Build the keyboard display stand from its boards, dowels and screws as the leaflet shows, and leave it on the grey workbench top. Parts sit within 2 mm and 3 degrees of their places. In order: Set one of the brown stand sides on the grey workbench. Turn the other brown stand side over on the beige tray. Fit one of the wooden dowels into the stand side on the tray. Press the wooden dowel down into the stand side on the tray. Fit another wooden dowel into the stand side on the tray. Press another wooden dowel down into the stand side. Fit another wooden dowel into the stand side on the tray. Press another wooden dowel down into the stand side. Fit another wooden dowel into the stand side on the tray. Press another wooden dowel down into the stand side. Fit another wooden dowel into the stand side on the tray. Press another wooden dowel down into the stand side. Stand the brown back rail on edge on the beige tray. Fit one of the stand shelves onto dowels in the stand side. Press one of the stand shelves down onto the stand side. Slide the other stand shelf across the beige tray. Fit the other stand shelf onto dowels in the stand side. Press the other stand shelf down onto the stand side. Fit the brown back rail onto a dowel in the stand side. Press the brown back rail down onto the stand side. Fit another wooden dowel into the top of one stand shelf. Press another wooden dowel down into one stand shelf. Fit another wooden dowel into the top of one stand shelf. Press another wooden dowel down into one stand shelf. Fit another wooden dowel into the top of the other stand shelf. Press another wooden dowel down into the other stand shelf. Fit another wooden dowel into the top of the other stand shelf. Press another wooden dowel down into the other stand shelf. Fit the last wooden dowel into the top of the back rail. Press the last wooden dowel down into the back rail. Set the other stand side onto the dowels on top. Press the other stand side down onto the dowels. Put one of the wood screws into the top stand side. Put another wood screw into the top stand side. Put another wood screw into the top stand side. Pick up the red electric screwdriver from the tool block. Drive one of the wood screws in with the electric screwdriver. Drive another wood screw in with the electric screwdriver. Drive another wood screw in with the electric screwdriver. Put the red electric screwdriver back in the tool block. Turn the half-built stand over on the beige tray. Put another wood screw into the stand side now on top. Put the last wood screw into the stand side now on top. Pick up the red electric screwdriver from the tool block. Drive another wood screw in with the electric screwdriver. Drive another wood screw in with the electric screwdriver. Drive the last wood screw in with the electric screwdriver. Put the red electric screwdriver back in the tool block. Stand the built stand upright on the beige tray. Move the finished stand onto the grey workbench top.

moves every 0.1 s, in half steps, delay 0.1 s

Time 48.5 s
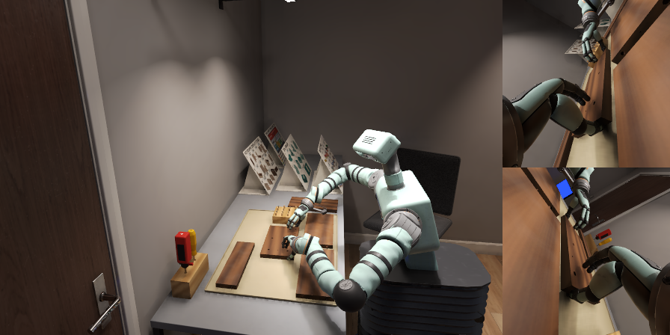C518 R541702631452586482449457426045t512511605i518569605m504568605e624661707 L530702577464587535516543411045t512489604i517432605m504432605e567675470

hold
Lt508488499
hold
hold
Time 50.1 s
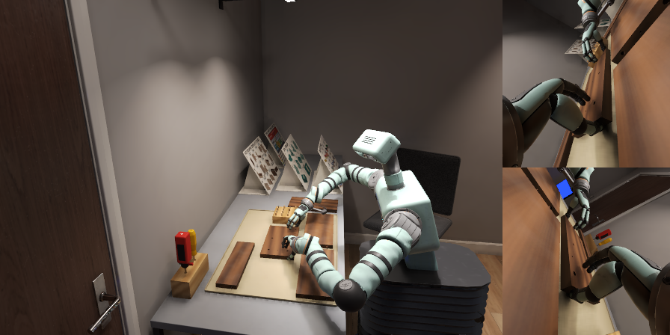C518 R541702631452586482449457426045t513511605i518569605m504568605e624661707 L530702577464587535516543411045t512489604i517432605m504432605e567675470

Lt508488498
hold
hold
Lt508488499
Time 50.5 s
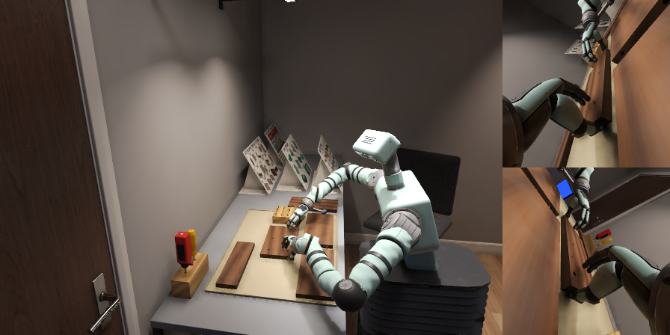C518 R541702631452586482449457426045t513510605i518569605m504568605e624661707 L530702577464587535516543411045t513489604i517432605m504432605e567675470

hold
hold
hold
hold
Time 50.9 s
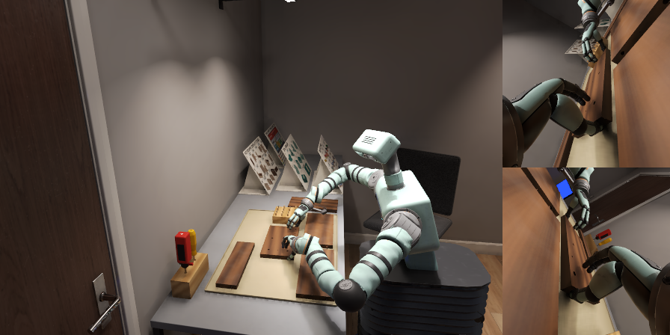C518 R541702631452586482449457426045t513511605i518569605m504568605e624661707 L530702577464587535516543411045t513490604i517432605m504432605e567675470

Rt508511499
hold
hold
hold
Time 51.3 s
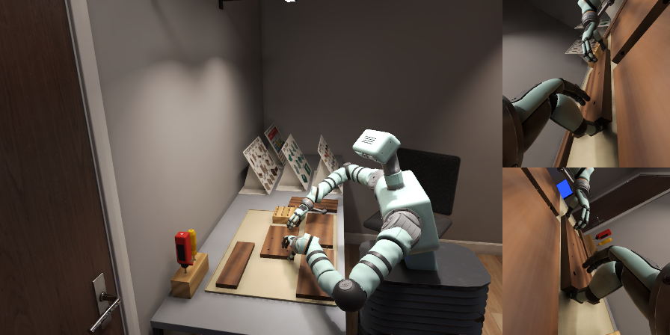C518 R541702631452586482449457426045t513510605i518569605m504568605e624661707 L530702577464587535516543411045t513490604i517432605m504432605e567675470

hold
hold
hold
hold
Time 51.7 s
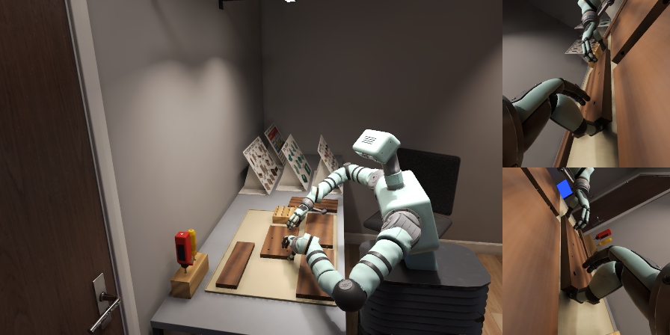C518 R541702631452586482449457426045t513510605i518569605m504568605e624661707 L530702577464587535516543411045t513490604i517432605m504432605e567675470

hold
hold
R503496503 L501496496
R505496512t507511498 L499496487
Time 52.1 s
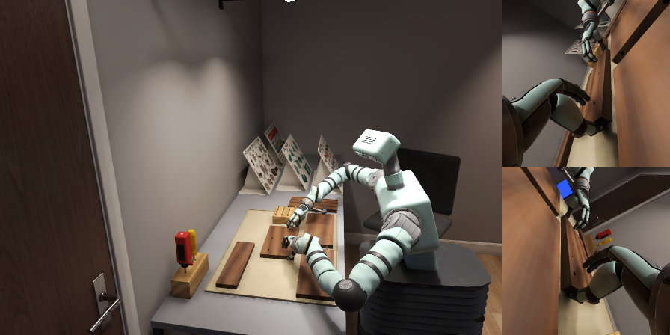C518 R541702631452586482449457426044t514512605i518569605m504568605e625660707 L530702576464587535516543411044t514488604i517432605m504432605e567674469

R506498516 L501498484t507489499
R506500514t503506499 L501500484
R505514512t500502500 L500514485t502496500
R504528509t496495501 L501528490t498501501
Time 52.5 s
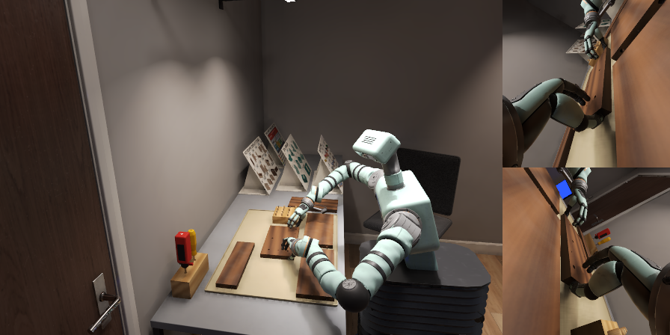C518 R542703635452586482449456426035t519521603i518569605m504568605e627658708 L529703573464586536516543411033t520478603i517432605m504432605e569673466

R503528505504504495500t495491501 L503532490494500498500t494509501
R496522501508506488500t495485502 L500530492488500497500t495515502
R485490494514510479500t496480503 L503500497479500492500t495521502
R475456486520512473500t497478503 L509466505472498488500t496526502i503505500
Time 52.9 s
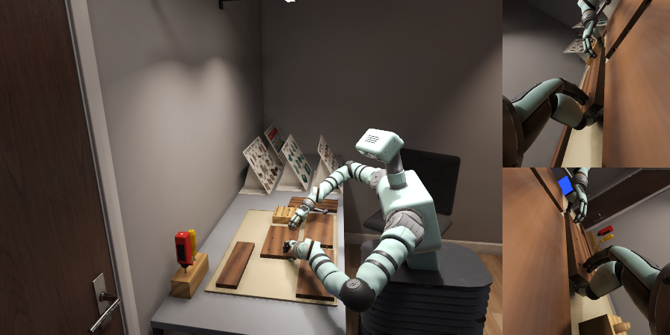C518 R543704635459590489443464426038t513519603i518570605m504568605e624658707 L531704571466589530517537409034t514476603i516427605m503431605e568670467

R460430472520508468500t498481501m500501500 L513438520472496488500t497525501i502507500
R455416460520504468500t500496500i500501500 L523420536478492489500t500508500i501502500
R447422451517498470500t501503500 L529426550484488489500t501497500
R432436447513490470500t501503500i500499500 L526440562493486490500t501493500i500499500
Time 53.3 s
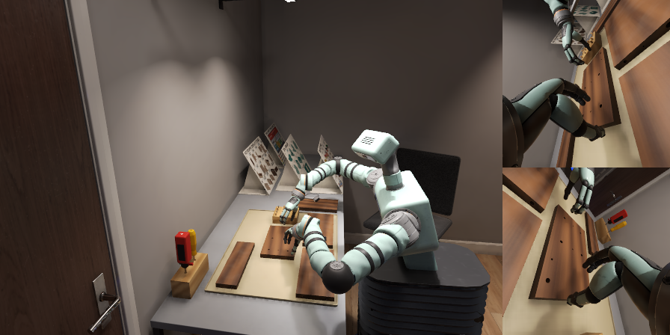C518 R534691629479598502435487425053t511503605i518569605m504569605e609650702 L534692577473595514524521405051t511496604i518433605m503432605e560661473

R422458446506484471500t502515499i500491499m500496499 L521458571501484490500
R417476449502480471500t501502500i500499500m500501500 L520472576509482492500
R423494457497476474500i500504500m500502500 L520488575516482494500
R437510467492474477500 L524504569522482496500
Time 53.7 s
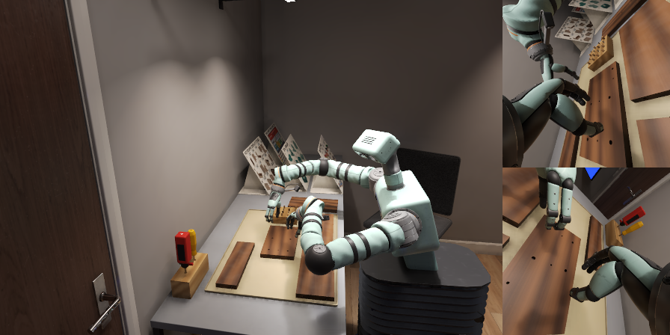C518 R515684616504600505447506415045t513511605i518567605m504569605e582646679 L539685595479597514539522410046t512490604i518432605m503432605e548659495

R448526479487474480500 L522516561525484499500
R459538490485476481500 L519524551529488502500
R471548500482476482500 L517534540530490503500
R479552507481478486500 L518536532528492504500
